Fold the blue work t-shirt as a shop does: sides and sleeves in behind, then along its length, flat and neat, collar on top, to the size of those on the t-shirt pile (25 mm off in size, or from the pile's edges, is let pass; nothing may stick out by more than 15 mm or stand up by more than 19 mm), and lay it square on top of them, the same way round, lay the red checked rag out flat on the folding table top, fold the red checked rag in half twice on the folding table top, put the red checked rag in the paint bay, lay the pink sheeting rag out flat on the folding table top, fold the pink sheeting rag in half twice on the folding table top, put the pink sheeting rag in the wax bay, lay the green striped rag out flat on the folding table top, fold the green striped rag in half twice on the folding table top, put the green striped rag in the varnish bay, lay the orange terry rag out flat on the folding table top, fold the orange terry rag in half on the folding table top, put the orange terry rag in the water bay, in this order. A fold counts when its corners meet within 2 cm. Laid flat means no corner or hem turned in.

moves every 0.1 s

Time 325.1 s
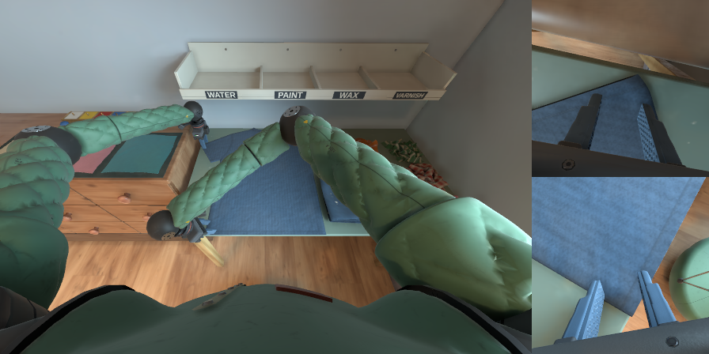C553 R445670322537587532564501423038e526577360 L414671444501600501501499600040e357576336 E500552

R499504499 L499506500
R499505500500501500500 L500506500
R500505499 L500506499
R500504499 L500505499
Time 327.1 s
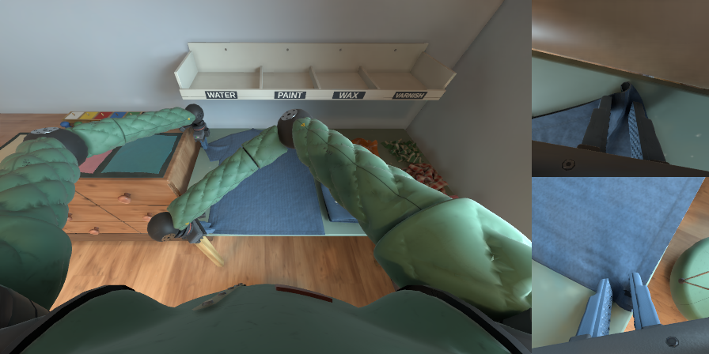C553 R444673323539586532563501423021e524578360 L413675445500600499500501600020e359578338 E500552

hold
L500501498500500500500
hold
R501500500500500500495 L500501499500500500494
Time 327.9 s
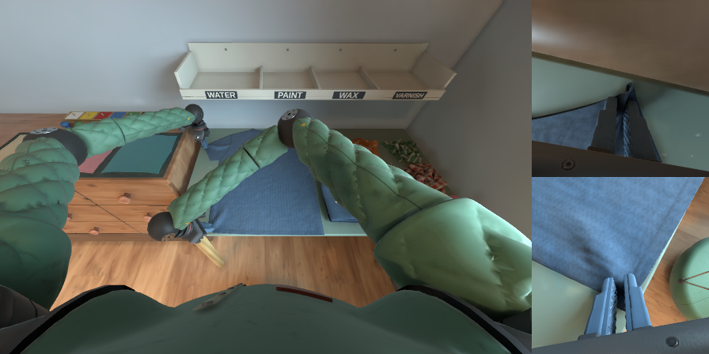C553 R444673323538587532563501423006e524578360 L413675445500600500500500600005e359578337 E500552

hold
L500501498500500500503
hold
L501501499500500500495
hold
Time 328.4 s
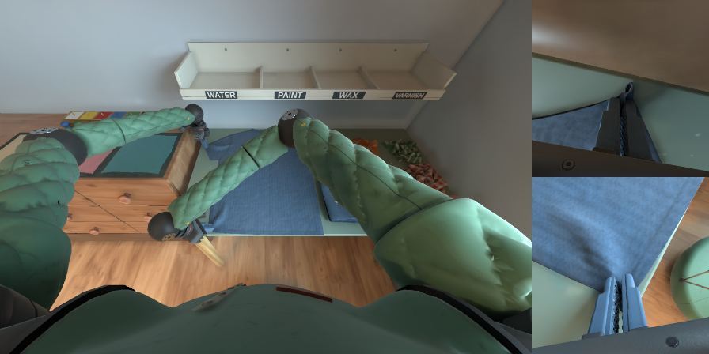C553 R444673323538587532563501423006e525579360 L413675445500600500500500600004e359578337 E500552

hold
L500501498
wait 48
R501500499500500501500 L501499498504500501500
R501498499500500502500 L501496498508500501500
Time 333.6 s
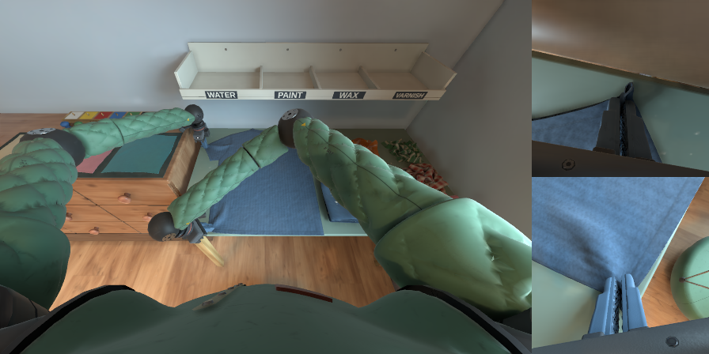C553 R444673322537587532563502423005e525578360 L413674445499600503500497600004e358578336 E500552

R501496499500500504500 L501492499512500500500e490498492
R502495499500500505495 L502487499515500500500
R502493499500500505500 L504484499517500500500
R503492498500500505500 L505484499517500500500
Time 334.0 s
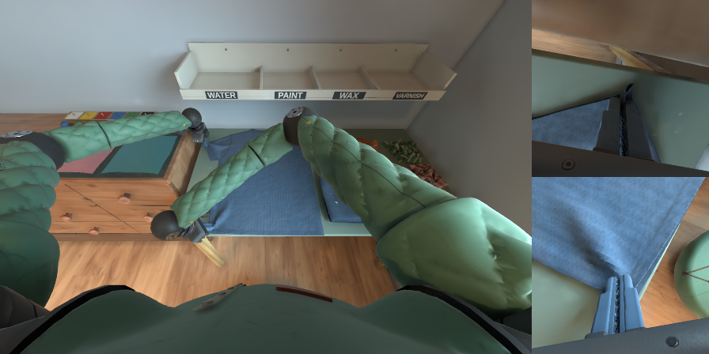C553 R445671322531589532563506423002e529578361 L414670445500597526500474597004e350576330 E500552

R503491498500500506500 L507483499516500500500
R504490499500500507500 L510482499516500501500
R505490499500500508500e519501504 L513481499517500501500
R507490498500500508500 L517479499516501502500
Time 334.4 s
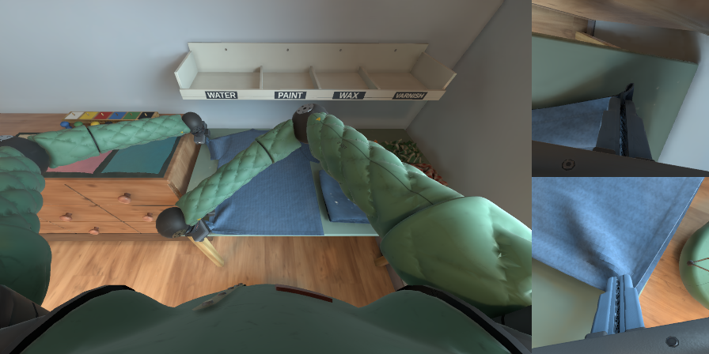C553 R447667322521592532562513423002e536576363 L419662445499587548500452587004e344574325 E500552

R509490499500500508500 L521479499514501504500
R510489500500500509500 L525478499512501506500
R511490500500500509500 L528480499508501507500e514501514
R511491499500500509500 L529481499506500507500e517498518
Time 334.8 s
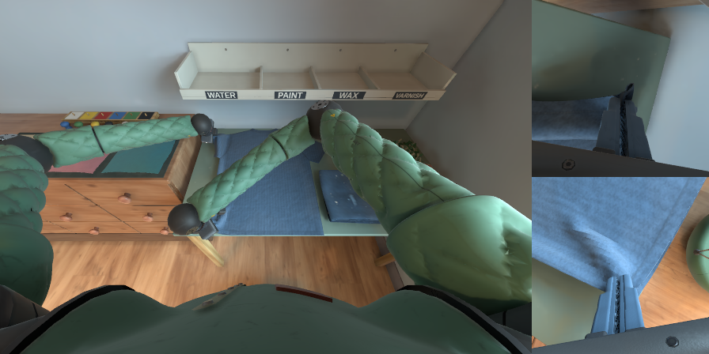C553 R451663322509594532560520423002e546575365 L429654445492579561506439579004e345575326 E500552

R512492499500500509500 L531483499504500507500e519500519
R512493499500500508500 L530486499502500506500
R511493499500500508500 L531486500502500506500
R511493499500500508500 L529488499501500506500
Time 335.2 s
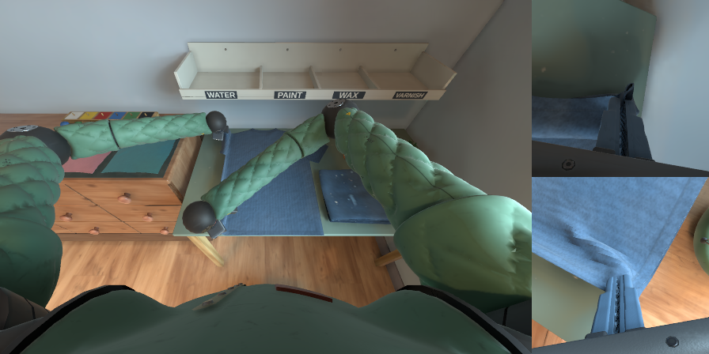C553 R455660322497595532557528423002e557574366 L442648445485575564512437577004e353574333 E500552

R512494499501500507500 L530490499500500506500
R512495499501500507500 L531490499500500506500
R512496498500500507500 L532492499500500506500
R513497498500500507500 L533493499500500505500
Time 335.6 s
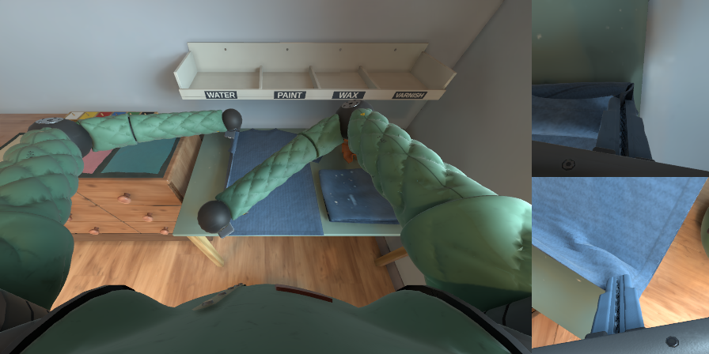C553 R460658322487594533553534423002e568575366 L455645445479574564518439577004e363574342 E500552

R513498499500500507500 L532496499500500505500e530500520
R512498498500499508500 L531498499500500506500
R512498499500500508500 L533498499500500506500
R513499498500500507500 L535499499500500505500
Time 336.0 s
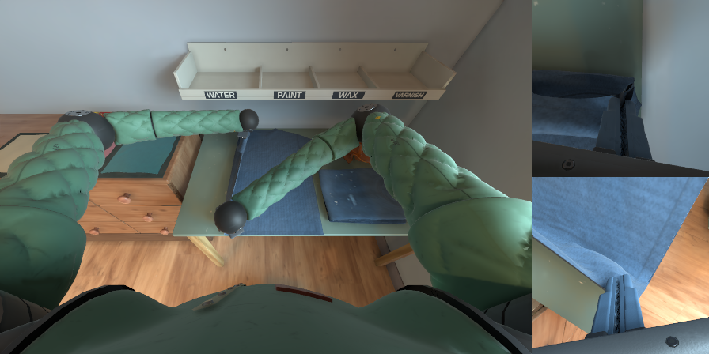C553 R465658322476592532549540423002e580577364 L469644445473572564522440577004e375573350 E500552

R513499498500500507500 L533499499500500505500
R512499498500500507500 L532500498500500506500
R512501499500500508500 L532501498500500506500
R513502499500500508500 L531503499499499506500
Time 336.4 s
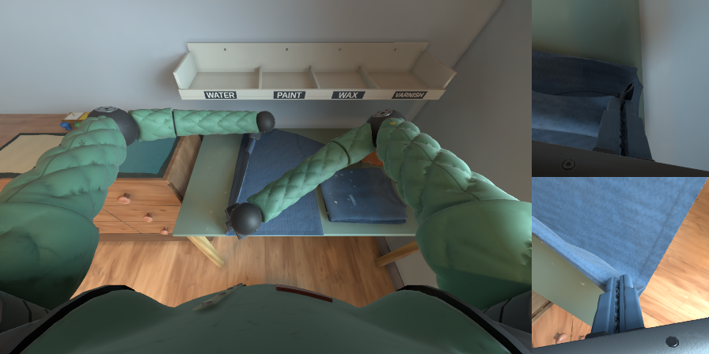C553 R470659321466589532545545423002e592580361 L483646444467570563527443578004e389575356 E500552

R512502499501500508500 L532505500496498506500
R511502499501500508500e532505489 L532507499494497506500
R511503499500500509500 L530510499493497506500
R510504499500500509500 L528511499493496506500
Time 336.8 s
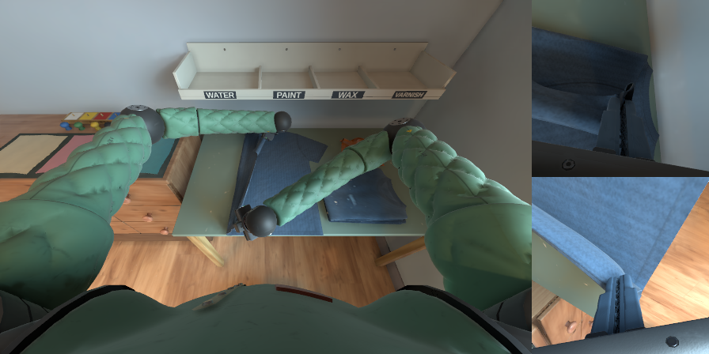C553 R475660322456584533538551423002e605584356 L496650445457572555528453584004e406576362 E500552

R510505499500500509500 L528513499493495507500
R508504499500499509500e544530468 L525514498493495507500
R503502497500499508500e545552455 L518512498494496505500
R501502497500500506500e538561448 L511508498496497503500
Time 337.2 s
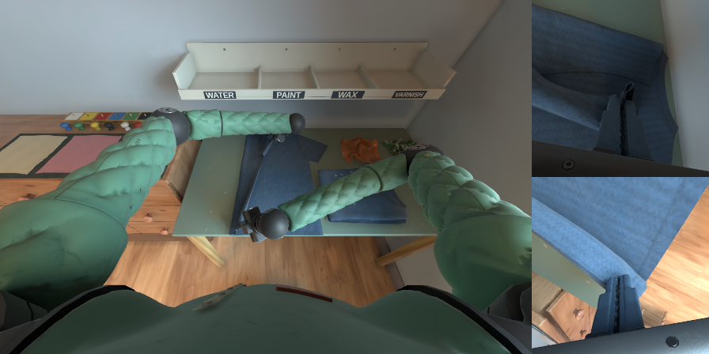C553 R477662321446578532533554423002e621598342 L505656444447572544526464590004e424580364 E500552

R503503499e532557446 L505505498497498502500
R502503499501500503500e526551446 L504505498497498502500
R500502499501500504500e520547448 L505506499497498502500
R502503499501501504500e517544447 L506506499498498502500
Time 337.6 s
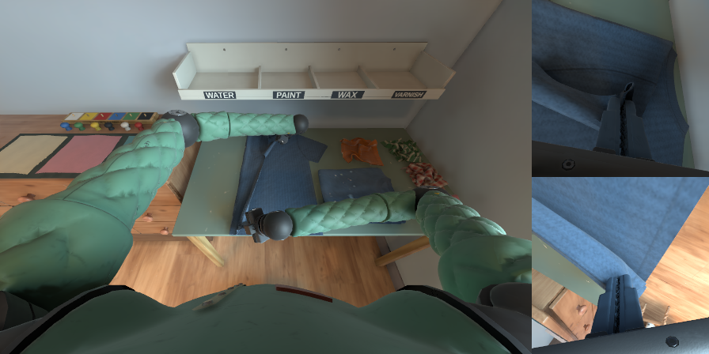C553 R478664322442575532530556423002e632621320 L507659445444572539524469592004e431582364 E500552

R503504500501501504500e515539446 L506507499497498502500
R503505500501500505500e513537442 L506510499496497503500
R503507500501500506500e512532445 L506513499495496503500
R502507499501500507500e510521457 L506513498495496503500
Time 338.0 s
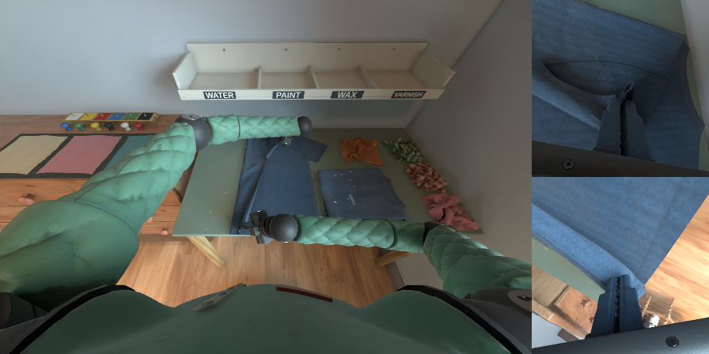C553 R480667322437570532526558423002e637638296 L510664445439572532521476595004e440585364 E500552

R501507499500500507500e508513466 L504513499495496503500
R500507499500500506500e507511469 L502515500495496502500
R500504499500501505500e505507479 L501511499497497501500
Re503502492
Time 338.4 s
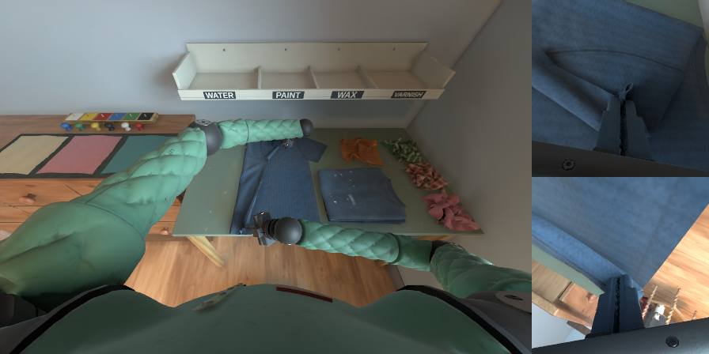C553 R481670322431565532521560423002e640643282 L511670445435572524516482597004e448589362 E500552

hold
L499498499
hold
hold
hold
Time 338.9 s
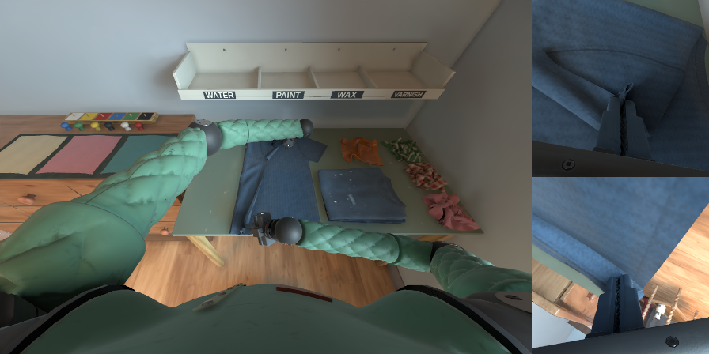C553 R481669322431565532520560423002e640644282 L512670445435572524516482597004e449589362 E500552

R498498498 L498499500
hold
L498499499
hold
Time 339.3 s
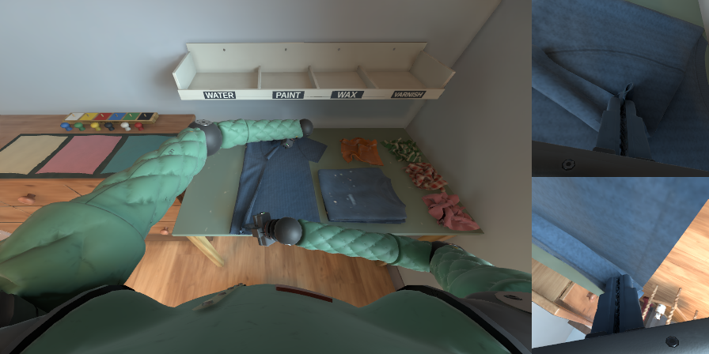C553 R480669322431565533520560423002e640644282 L511670445435572524516482597004e448589362 E500552

hold
R499496499501499497500 L498490499502502499500
R499493499501499494500 L496480499505504497500
R496490499500499491500 L490472499508506495500
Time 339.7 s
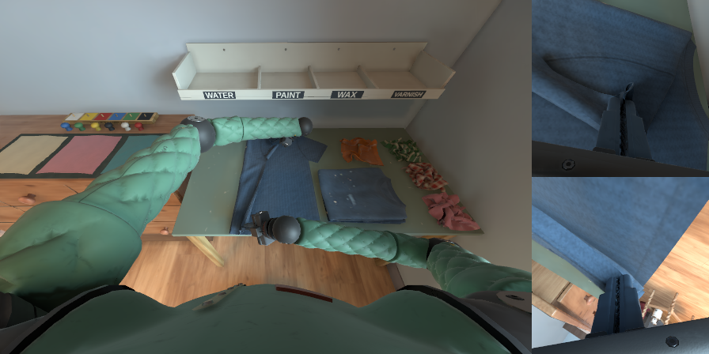C553 R480668322435569532525559423002e638644284 L510665445438572531520476595004e443587363 E500552

R494488499500500490500 L485470498509507493500
R493488499500500489500 L479470499510508491500
R492489499500500490500 L475473499511508491500
R491490499500500490500 L471476500510507492500
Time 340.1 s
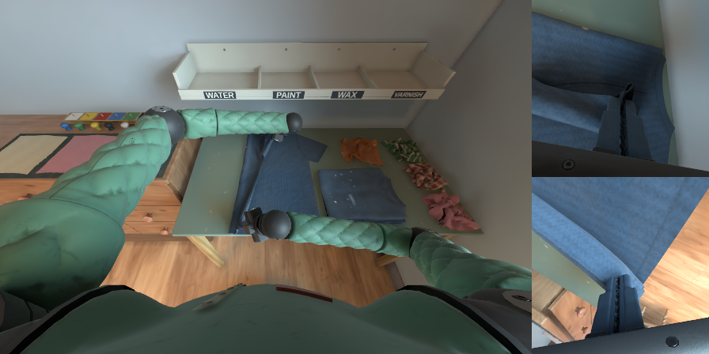C553 R478663322446578532533555423002e629645294 L501653445452573549527459587004e421579364 E500552

R490491499500500491500 L470480499510506492500
R489492499500500491500 L467482500510505492500
R489493499500500491500 L464483500509505492500
R488494499500500492500 L464486500506503492500
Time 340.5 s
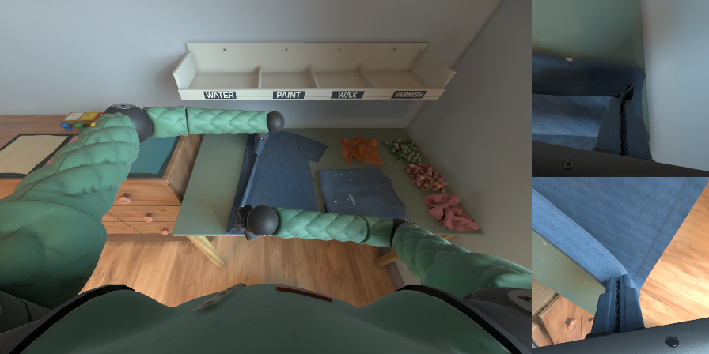C553 R474660322457584532540550423002e618647303 L487646445465570562527444578004e398574360 E500552

R488495499500500492500 L464489499503501493500
R489496500500500492500 L464492498501500494500
R489497500500500493500 L464494498501500493500
R489497499500500493500e476495520 L465497498500501493500
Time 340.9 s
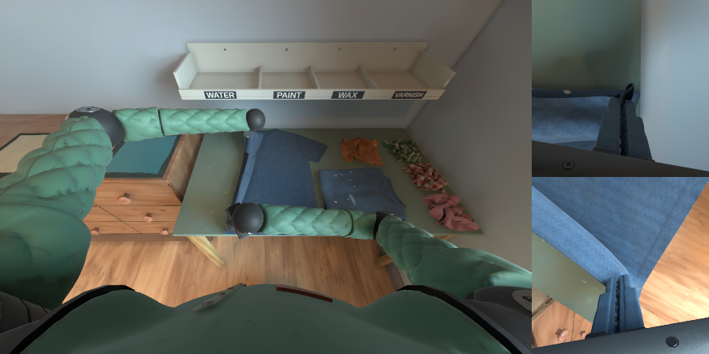C553 R469658322466589532546545423002e606648310 L471643445473572564521440577004e380573353 E500552

R489497498500500493500e476490525 L463498498500500493500
R489497498500500493500e476488526 L464501498500500493500
R489498499500500492500e475488525 L463503499500500493500
R489499499500500492500e475487523 L464503499501500494500
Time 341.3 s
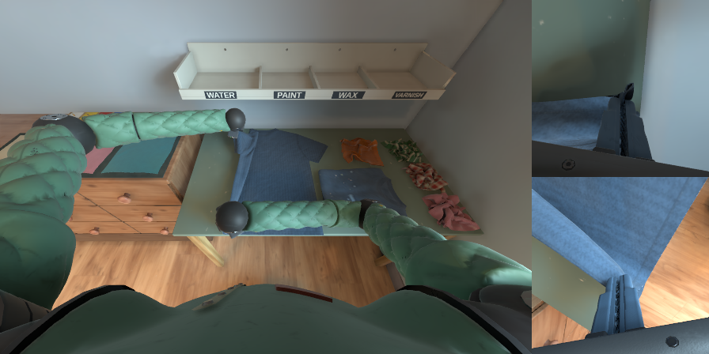C553 R464658322477592532550540423002e595644321 L455645444481575563515438577004e365573344 E500552

R489499499500500493500e476487522 L464504500501500493500
R489501499500500493500e477487521 L465507499500500493500
R490501499500500492500e475487520 L466510499499500493500
R491502500500500492500e476486519 L468512498499500493500
